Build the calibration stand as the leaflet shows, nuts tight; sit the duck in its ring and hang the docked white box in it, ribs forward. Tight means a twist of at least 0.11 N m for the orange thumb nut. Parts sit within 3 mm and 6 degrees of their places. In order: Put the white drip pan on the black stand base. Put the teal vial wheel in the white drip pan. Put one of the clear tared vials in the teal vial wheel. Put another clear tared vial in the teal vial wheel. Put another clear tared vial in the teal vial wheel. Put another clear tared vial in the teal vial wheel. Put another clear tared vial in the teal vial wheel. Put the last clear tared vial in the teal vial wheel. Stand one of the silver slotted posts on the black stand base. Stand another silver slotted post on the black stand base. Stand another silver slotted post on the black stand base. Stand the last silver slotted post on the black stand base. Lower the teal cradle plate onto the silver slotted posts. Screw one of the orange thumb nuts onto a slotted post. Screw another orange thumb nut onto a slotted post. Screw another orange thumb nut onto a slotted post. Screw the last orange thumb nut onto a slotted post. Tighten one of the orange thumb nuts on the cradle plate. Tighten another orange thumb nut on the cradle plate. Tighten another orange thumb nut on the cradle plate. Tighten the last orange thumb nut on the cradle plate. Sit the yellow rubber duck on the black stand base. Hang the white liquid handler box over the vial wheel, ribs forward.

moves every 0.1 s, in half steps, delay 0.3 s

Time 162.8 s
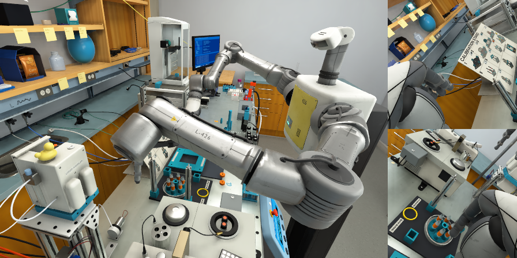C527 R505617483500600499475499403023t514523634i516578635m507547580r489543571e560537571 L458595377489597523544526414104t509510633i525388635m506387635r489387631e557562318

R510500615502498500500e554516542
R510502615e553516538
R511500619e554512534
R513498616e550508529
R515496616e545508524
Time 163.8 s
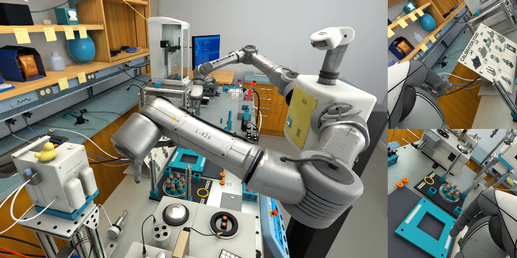C527 R510617541500600499476499403023t514523634i516578635m507547580r489543571e592542595 L459595377489597523544526414104t509510633i525388635m506387635r489387631e557562318

R510510607502500500500e507508504
R510520580e496508501
R506530550
R504522524
hold
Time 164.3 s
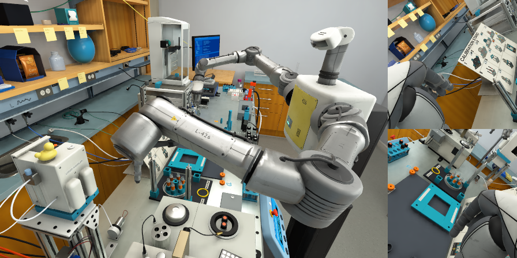C527 R512618569500600499477499403023t514523634i516578635m507547580r489543571e599545598 L458595377489597523544526414104t509510633i525388635m506387635r489387631e557562318

hold
hold
hold
hold
R501500498
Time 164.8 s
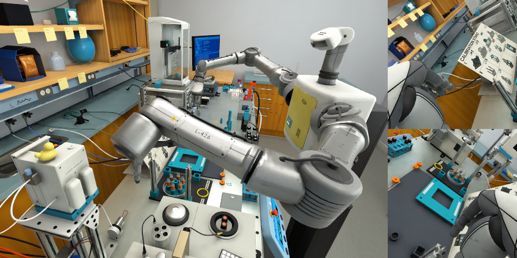C527 R513622574500600500477500403023t514523634i516578635m507547580r489543571e599546598 L458595377489597523544526414104t509510633i525388635m506387635r489387631e557562318

R501500496
hold
hold
hold
R502520501
R503542503
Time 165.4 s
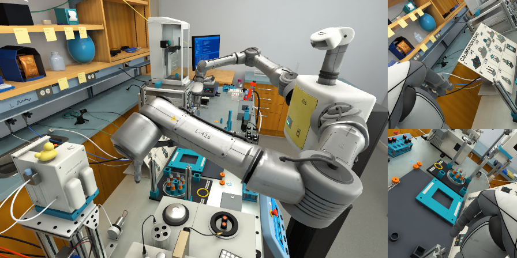C527 R513622573500600500477500403023t514523634i516578635m507547580r489543571e598546598 L458595377489597523544526414104t509510633i525388635m506387635r489387631e557562318

R503552503
R502546501
R501528498
hold
hold
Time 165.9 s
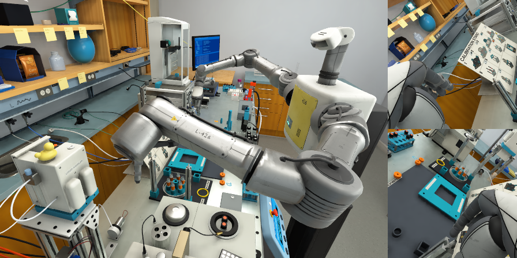C527 R513630574501600500477500403023t514523634i516578635m507547580r489543571e597549598 L458595377489597523544526414104t509510633i525388635m506387635r489387631e557562318

R504496499
hold
hold
Rt500504500i500497500
Rt501505500i500496500
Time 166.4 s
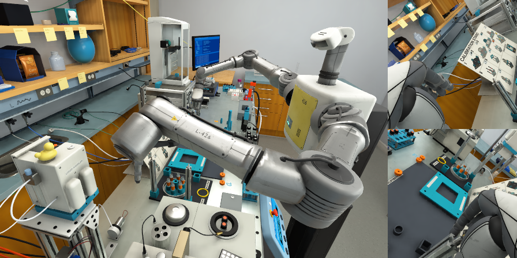C527 R513633574500600500477500403023t514523634i516578635m507547580r489543571e596550598 L459595377489597523544526414104t509510633i525388635m506387635r489387631e557562318

Rt501505500i500496500
Rt501504500i500496500
Rt501504500i500496500
Rt501504500i500496500
Rt501504500i500496500
Rt501504500i500496500
